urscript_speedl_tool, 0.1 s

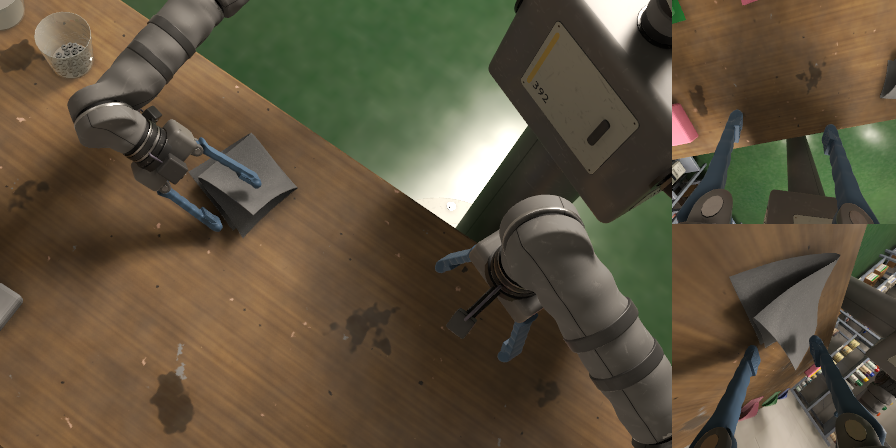R -35 1209 492, 72 66 -21, 62 -49 61, 79. L 296 1003 273, 0 100 0, -55 0 83, 124. Camera 1261, 10 93 35, 99 -11 0

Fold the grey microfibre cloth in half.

speedl(in_tool([-0.029, -0.097, -0.088, 0.53, 0.75, -0.86]), a=5) # right
rq_move(83) # right
speedl(in_tool([0.000, 0.000, 0.000, 0.00, 0.00, 0.00]), a=5) # left
rq_move(0) # left
